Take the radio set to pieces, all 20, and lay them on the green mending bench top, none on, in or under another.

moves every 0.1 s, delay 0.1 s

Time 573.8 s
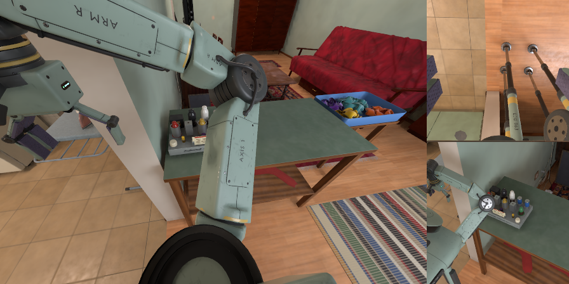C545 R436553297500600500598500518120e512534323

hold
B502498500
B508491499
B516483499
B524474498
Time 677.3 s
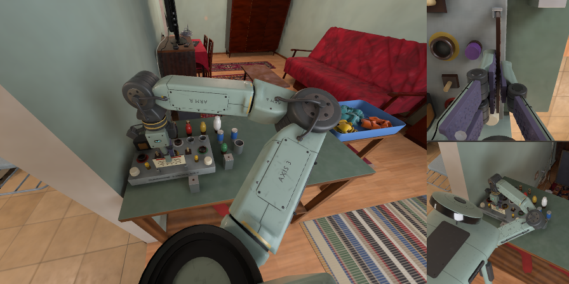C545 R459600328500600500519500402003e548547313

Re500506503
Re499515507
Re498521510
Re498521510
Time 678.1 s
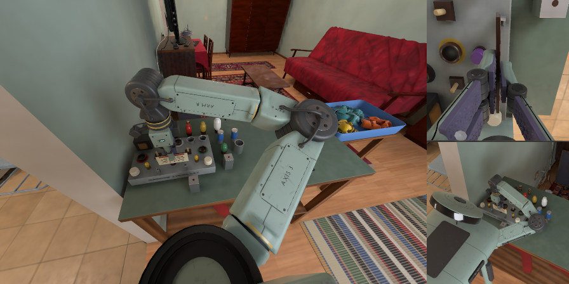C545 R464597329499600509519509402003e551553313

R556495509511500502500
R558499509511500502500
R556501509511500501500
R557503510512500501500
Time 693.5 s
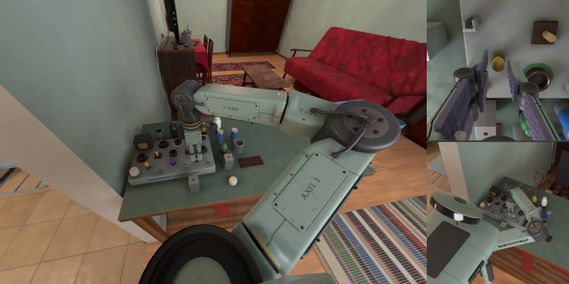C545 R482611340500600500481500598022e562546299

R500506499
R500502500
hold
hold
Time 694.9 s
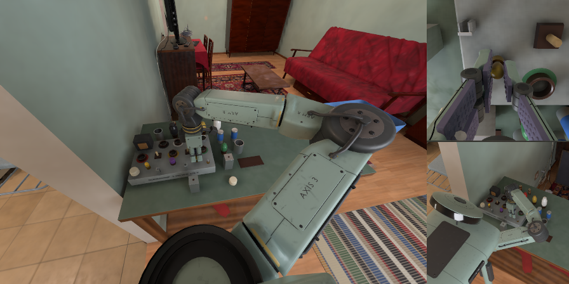C545 R482614340500600500479500598012e562547299

R500499499499444500500
R500498499499443500500
R500498499500442500500
R501498499500442500500
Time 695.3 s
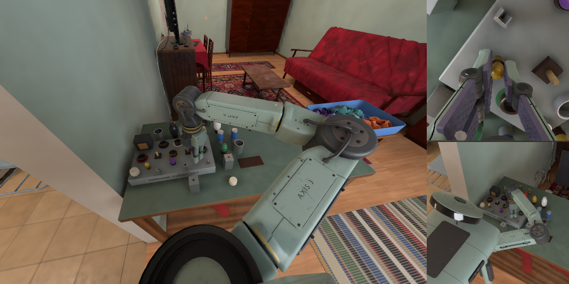C545 R482614340500600500416500555012e564555302

R501498499500442500500e500520506
R501498499500443499500
R501498499500442500500
R501498499500442500500
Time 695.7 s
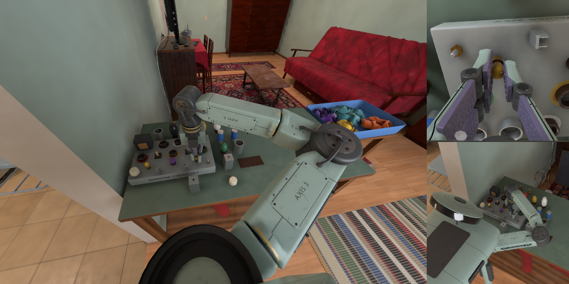C545 R481614340500600500403500477012e564563304

R501498499500443500500e500501500
R501498499500444499500
R501498500500442499500
R501498500499442500500e500496499
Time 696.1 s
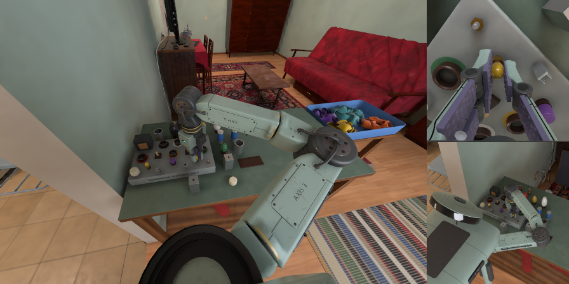C545 R482614340500600500449500414012e564566305

R501498500500442500500
R501498500500444500500e500500500
R501498500500442499500e501496499
R501498500500444499500e500494499
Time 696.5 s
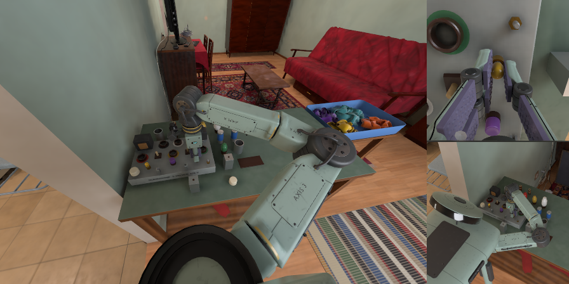C545 R482614340500600500529500404012e564567305

R501498500500443500500
R501498500500444500500e499502501
R500498500500443500500e500494499
R500498500500443500500
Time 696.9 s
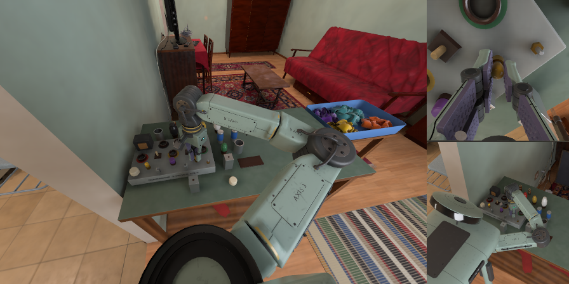C545 R482614340500600500589500455012e564567305

R500498500500442500500e499497500
R500498500500444500500e500495499
R500498500501444500500
R500498500500447500500
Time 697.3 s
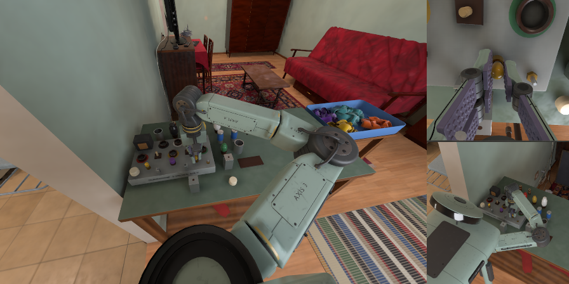C545 R482614340500600500594500533012e564565305

R500498500500465500500
R500498499500487500500
hold
hold
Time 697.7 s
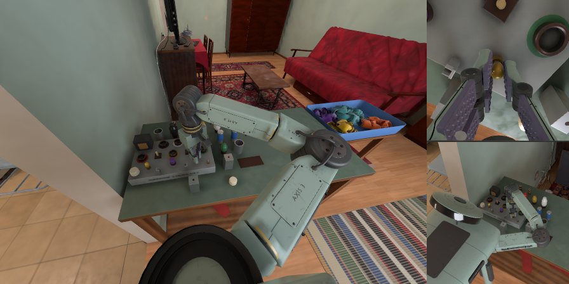C545 R482614340500600500573500569012e564569305

R500498499500500500510
hold
hold
hold
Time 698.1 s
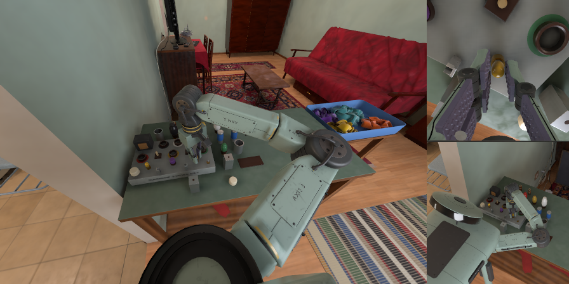C545 R482613340500600500572500569020e564568306

R500501501500504500500
R500501501500523500500
R500500500500544500500
R500500500500555500500
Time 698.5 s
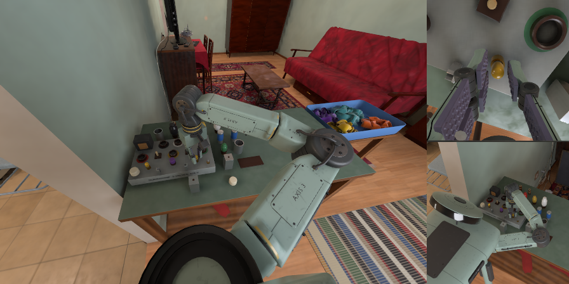C545 R482613340500600500585500552022e564567305

R500500500500557500500
R500500500500557500500
R500500500500557500500
R500500500500557500500
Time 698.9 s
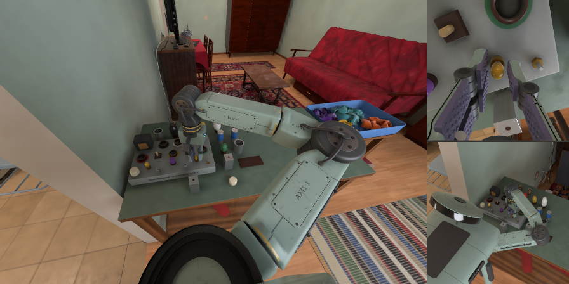C545 R482613340500600500596500474022e564561304

R501500500500558500500e499477492
R500500500501557501500
R500500499500556501500
R500500500500557500500e500495498
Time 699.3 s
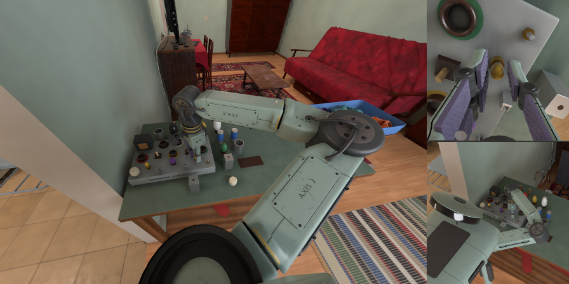C545 R482614340500600500547500411022e563552301

R500500500500558500500e499498500
R499500500500558500500e501503501
R500500500500556500500e500500500
R500500500500557500500e500498499
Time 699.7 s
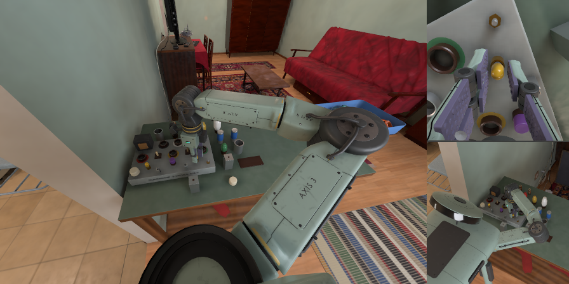C545 R482614340500600500466500406022e563550300

R500500500500557500500e501502500
R500500500500557500500
R500501500500556500500e501503501
R500500500501557500500e500500500
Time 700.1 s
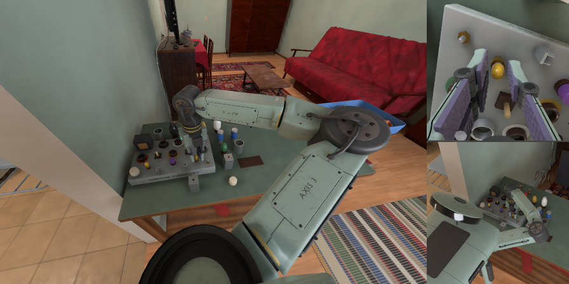C545 R482614340500600500408500460022e563549300

R500500500501557500500e500503501
R500500500500558500500e500500500
R500500500500558500500e499498500
R500501500500558500500e501501500
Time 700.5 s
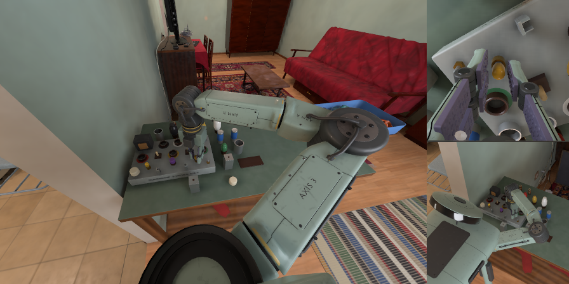C545 R482614340500600500408500540022e563550300

R500500500500557500500
R500500500500558500500e501499499
R500500500500553500500e500502501
R500501500500534500500
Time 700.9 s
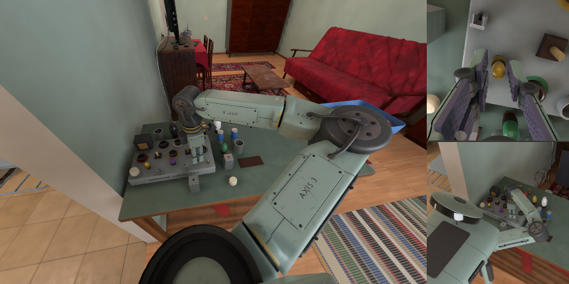C545 R482614340500600500466500594022e563549300

R500500500500515500500
hold
R500500500500499500487
hold
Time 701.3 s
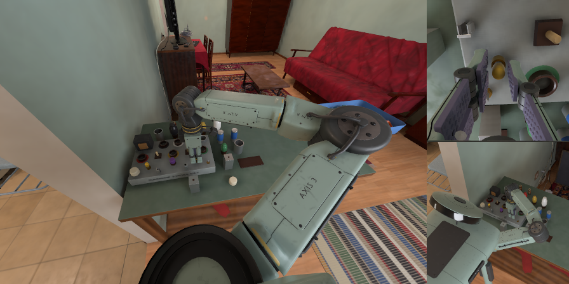C545 R482614340500600500487500599022e563549300

R500500500500500500500
hold
hold
hold
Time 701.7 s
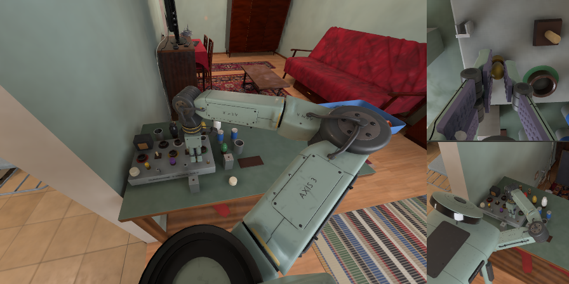C545 R482614340500600500487500599012e563549300

R500499499500496500500
R500499499500477500500
R500498499500456500500
R500498499499444500500e503522507
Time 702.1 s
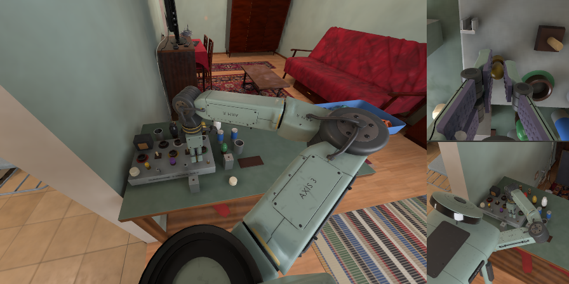C545 R482614340500600500467500594012e563550300

R500497499499440500500
R500497499500440500500
R500497499500442500500
R501497499500442500500
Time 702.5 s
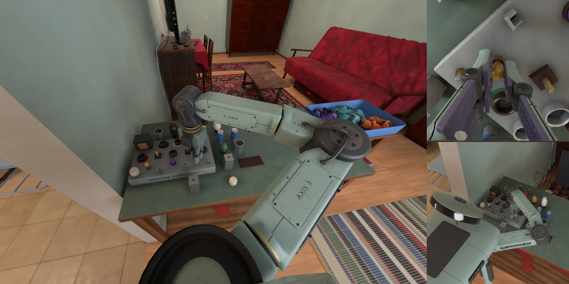C545 R482614340500600500408500539012e564558303

R501497499500442500500e501521505
R501497499500441500500
R501497499499440500500e500503501
R501497499499442500500e500495499
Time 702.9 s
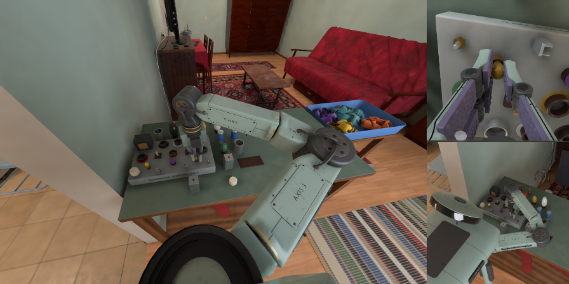C545 R482614340500600500409500458012e564567305

R501497499500441500500
R501497499500442500500e500497499
R501497499500442500500
R501497500500441499500e499503502
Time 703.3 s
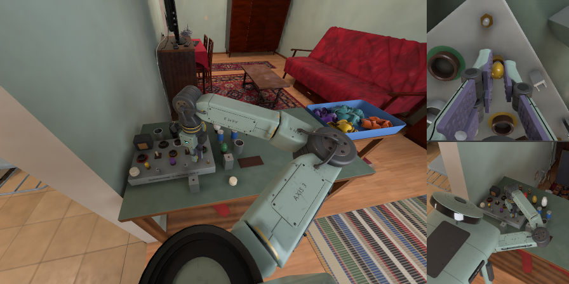C545 R481614340500600500469500405012e564566305

R501497500500441499500e499495500
R501497500500442500500e501494498
R501497500500442500500
R501497500500442500500e500497499
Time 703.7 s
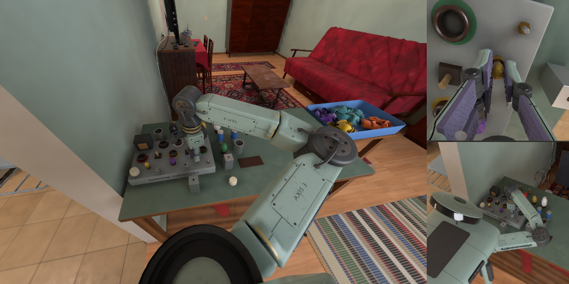C545 R482614340500600500551500414012e564566305

R501497500500443500500e499494499
R501497500500441500500
R500497500500441500500e499497500
R500497500500441500500
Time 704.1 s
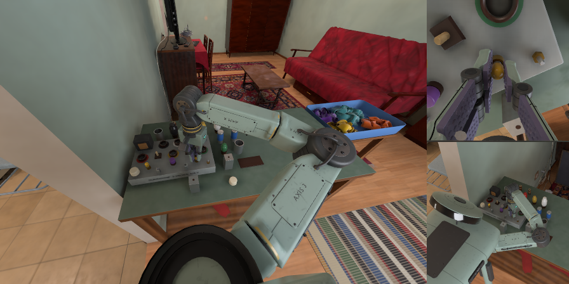C545 R482614340500600500598500480012e564567305

R500497500500443500500e499503502
R500497500500441500500
R500497500501446500500
R500497500501465500500
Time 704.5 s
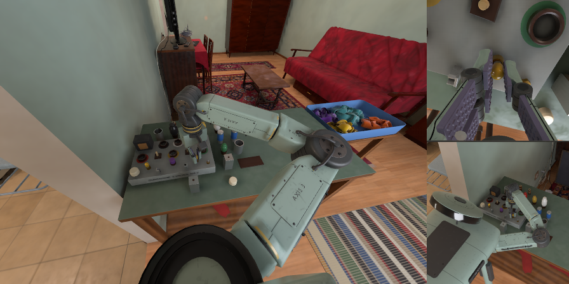C545 R482614340500600500581500559012e564568305

R500497500500487500500
hold
hold
R500500500500500500500
hold
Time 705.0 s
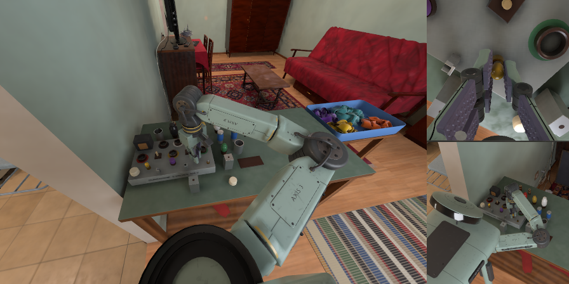C545 R482614340500600500567500574012e564571306

hold
hold
R500500500500500500510
hold
hold
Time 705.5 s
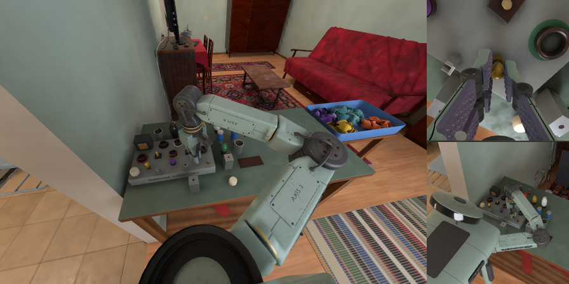C545 R482614340500600500567500574014e564571306

hold
R500499499500509500500
R500498499500530500500e500475494
R500497499500549500500e501464490
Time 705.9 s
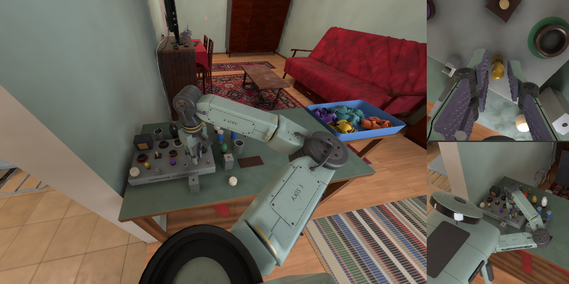C545 R482614340500600500574500567022e564570306

R500498500501556500500
R500499500500558500500
R500500500500558500500
R500500500500557500500e500488496
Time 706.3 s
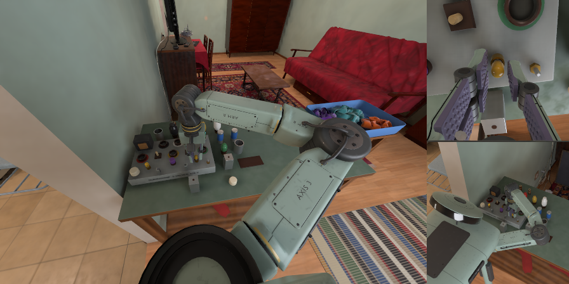C545 R482613340501600500600499494022e564558303

R500500500500558501500
R500500500500558501500
R500500500500559500500
R499500500500559500500e497488497
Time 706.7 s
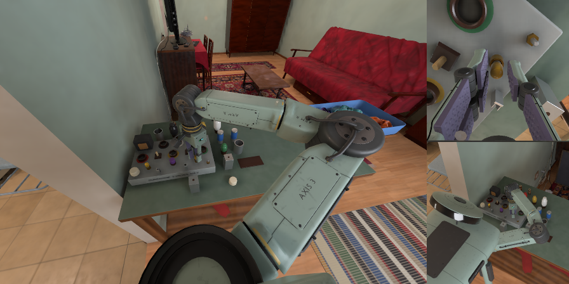C545 R482613340500600500563500422022e563552301

R500500500500558500500e500500500
R500500500500557500500e501504501
R500500500500557500500e500498499
R500500500500558500500e500501500
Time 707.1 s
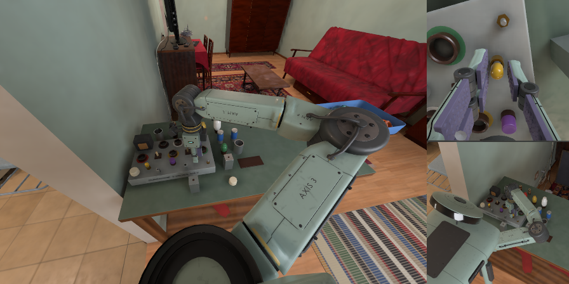C545 R482613340500600500485500401022e563550300

R500500500501558500500e500501500
R500501500501557500500e500505502
R500500500500558500500
R500500500500558500500e500502501
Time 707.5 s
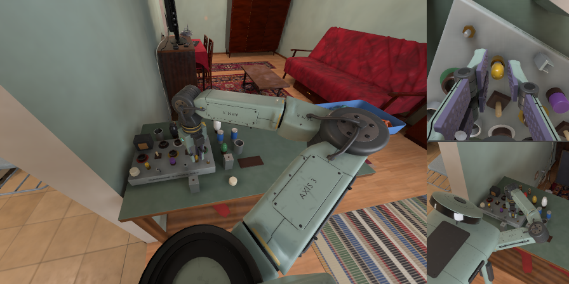C545 R482613340500600500416500445022e563550300

R500500500500558500500e500500500
R500501500500558500500e501503501
R500500500500559500500e500500500
R500500500500558500500e500498499
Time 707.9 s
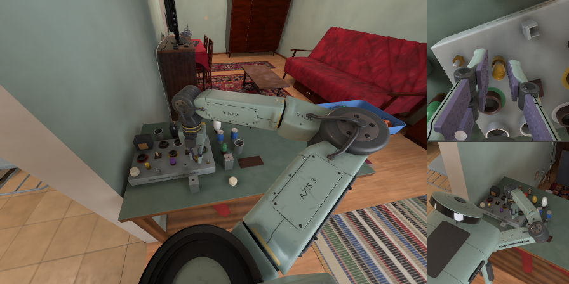C545 R482614340500600500403500524022e563550300

R500500500500558500500e500500500
R500500500500558500500
R500500500500557500500e500497499
R500500500500549500500e501503501
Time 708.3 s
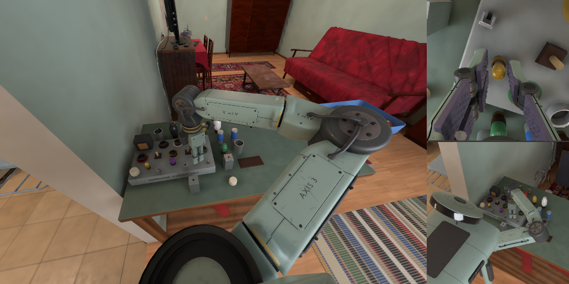C545 R482614340500600500453500588022e563549300

R500500500500529500500
hold
R500500500
R500500500500499500487
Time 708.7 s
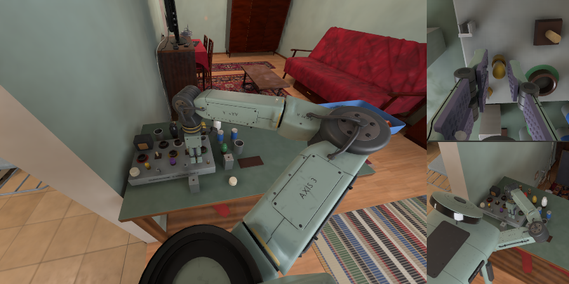C545 R482614340500600500487500599022e563549300

hold
R500500500
hold
hold
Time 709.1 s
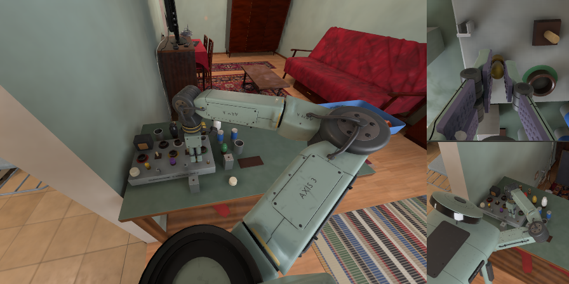C545 R482614340500600500486500599012e563549300

hold
R500500499500492500500
R500499499500470500500
R500499499500451500500e503520506
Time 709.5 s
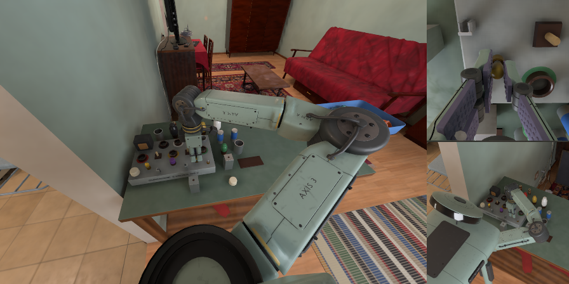C545 R482614340500600500478500597012e563550300

R500498499500443500500
R500498499500442500500
R500498499500442500500
R500498499500441500500e500520506
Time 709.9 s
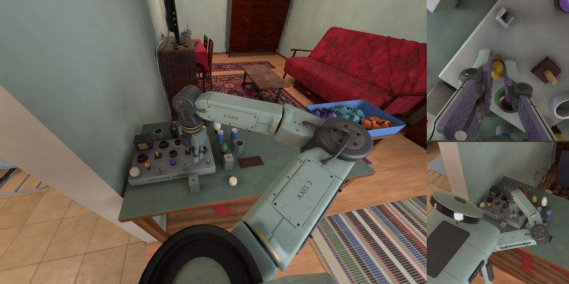C545 R482614340500600500414500551012e564558302

R500498499499442500500
R501498499499442500500
R501498499500441500500e501503500
R501498499500442500500
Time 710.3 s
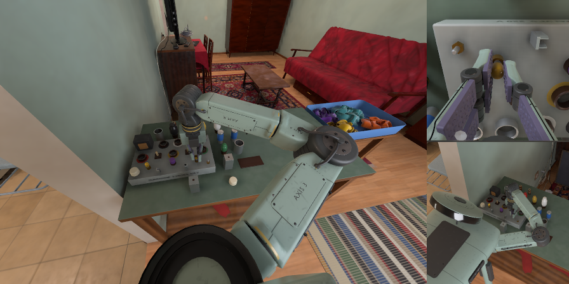C545 R482613340500600500404500471012e564565305

R501498499500442500500
R501498499500441499500e500496499
R501498499500442500500e500493498
R501498499500442500500
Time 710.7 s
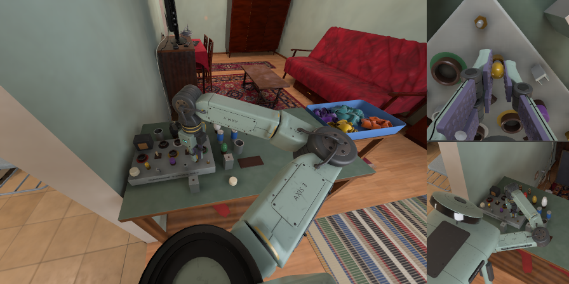C545 R481613340500600500457500410012e564566305

R501498500500441499500e500498500
R501498500500441499500e499495500
R501498500500442500500
R501498500500442500500e500497499
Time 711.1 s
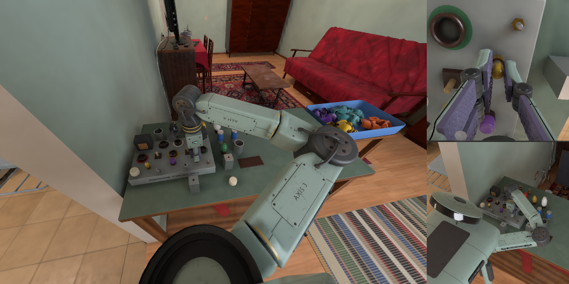C545 R482613340500600500538500407012e564565305

R500498500500442500500
R500498500500442499500e499499501
R500498500500443500500e499494499
R500498500500442500500
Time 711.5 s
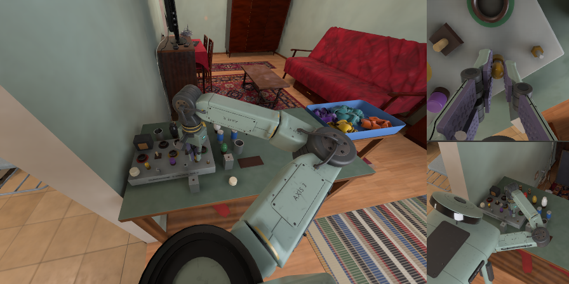C545 R482613340500600500594500466012e564566305

R500498500500442500500e500502501
R500498500500442500500e500495499
R500498499500443500500
R500498499500450500500
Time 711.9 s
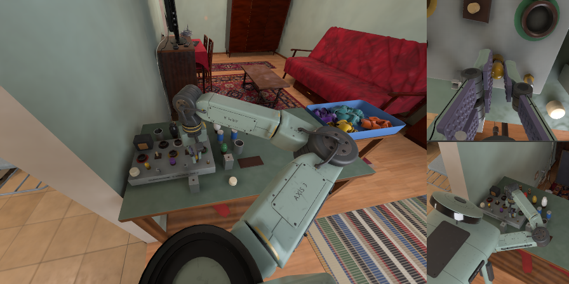C545 R482613340500600500589500546012e564565305

R500498499500472500500
hold
hold
R500500500500500500500
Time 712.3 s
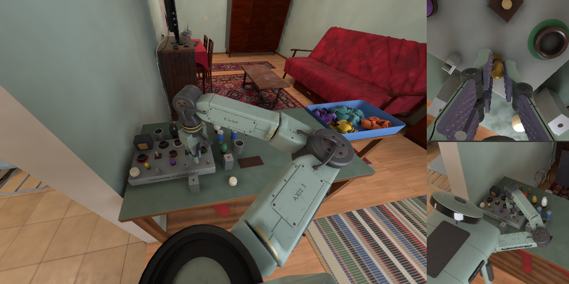C545 R482613340500600500567500574012e564568305

hold
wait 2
R500500499500500500515
R500500499500500500510
R500500500
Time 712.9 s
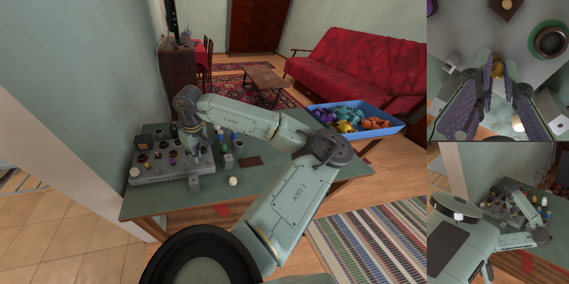C545 R482613340500600500567500574014e564568305

hold
hold
R500498500500515500500
R500497500500537500500
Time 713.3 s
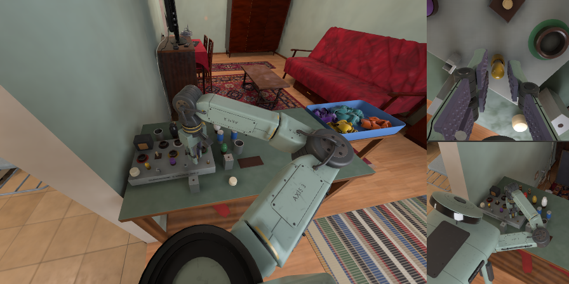C545 R482613340500600500567500574022e564568305

R500498500500553500500
R500500499500557500500
R500500499500559500500
R500500500500558500500
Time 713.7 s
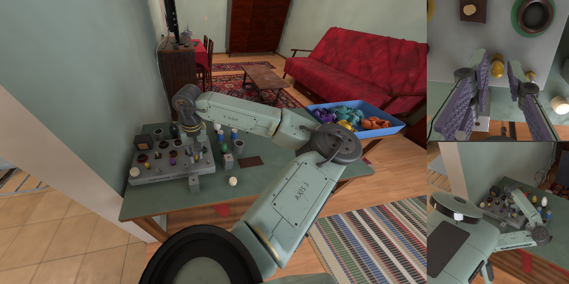C545 R482613340500600500598500518022e564562304

R500500500500558501500
R500500500500558501500e499478492
R500500500500558500500
R500500500500557500500
